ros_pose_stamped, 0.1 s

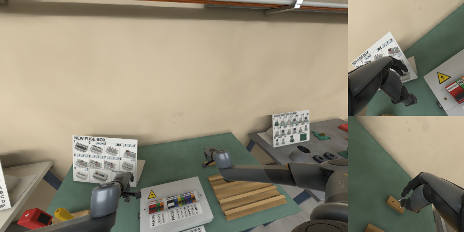R 536 -361 952, 9 -20 -98, 99 -7 11, 0, tips 17 36 123, 24 57 124, 6 44 68, -13 41 61. L 437 120 1023, 0 0 -100, -100 3 0, 70, tips 17 -4 124, 28 -90 125, 6 -90 125, -16 -90 121. Base. Head -14 34. Camera 136 -22 1615, 80 -20 -56, -25 -97 0
right_pose: {position: {x: 0.5363, y: -0.3609, z: 0.9516}, orientation: {x: 0.731, y: 0.674, z: -0.034, w: 0.104}}
right_gripper: {position: 0.0000}
right_thumb: {thumb_x: 0.0167, thumb_y: 0.0362, thumb_z: 0.1229}
right_index: {index_x: 0.0244, index_y: 0.0568, index_z: 0.1241}
right_middle: {middle_x: 0.0056, middle_y: 0.0438, middle_z: 0.0682}
right_ring: {ring_x: -0.0133, ring_y: 0.0410, ring_z: 0.0610}
left_pose: {position: {x: 0.4367, y: 0.1198, z: 1.0229}, orientation: {x: -0.696, y: 0.718, z: 0.001, w: 0.001}}
left_gripper: {position: 0.0698}
left_thumb: {thumb_x: 0.0169, thumb_y: -0.0036, thumb_z: 0.1240}
left_index: {index_x: 0.0275, index_y: -0.0900, index_z: 0.1247}
left_middle: {middle_x: 0.0056, middle_y: -0.0899, middle_z: 0.1246}
left_ring: {ring_x: -0.0165, ring_y: -0.0902, ring_z: 0.1214}
base: {forward: 0.0000, left: 0.0000, turn_left: 0.000}
head: {pan: -0.250, tilt: 0.599}

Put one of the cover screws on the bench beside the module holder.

right_pose: {position: {x: 0.5120, y: -0.3418, z: 0.9593}, orientation: {x: 0.731, y: 0.674, z: -0.035, w: 0.103}}
right_thumb: {thumb_x: 0.0169, thumb_y: 0.0380, thumb_z: 0.1229}
right_index: {index_x: 0.0244, index_y: 0.0544, index_z: 0.1234}
right_middle: {middle_x: 0.0056, middle_y: 0.0439, middle_z: 0.0674}
right_ring: {ring_x: -0.0133, ring_y: 0.0410, ring_z: 0.0611}
left_pose: {position: {x: 0.4368, y: 0.1198, z: 1.0228}, orientation: {x: -0.696, y: 0.718, z: 0.001, w: 0.001}}
left_gripper: {position: 0.0700}
left_thumb: {thumb_x: 0.0169, thumb_y: -0.0032, thumb_z: 0.1240}
left_index: {index_x: 0.0275, index_y: -0.0902, index_z: 0.1246}
left_middle: {middle_x: 0.0056, middle_y: -0.0896, middle_z: 0.1246}
left_ring: {ring_x: -0.0167, ring_y: -0.0900, ring_z: 0.1214}
head: {pan: -0.251, tilt: 0.598}
